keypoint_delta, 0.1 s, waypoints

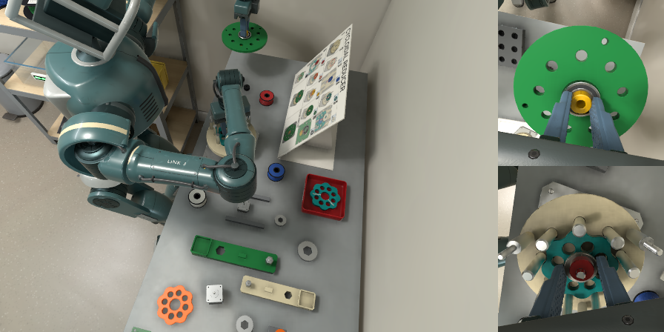R -33 788 601, 0 100 0, 95 0 32, 38. L 6 678 958, 0 100 -1, 25 1 97, 23. Base. Camera 883, 3 86 51, 100 -3 0

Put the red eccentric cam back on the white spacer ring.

R500483499505500502496500500 L500499499497500492502500510 B500501500
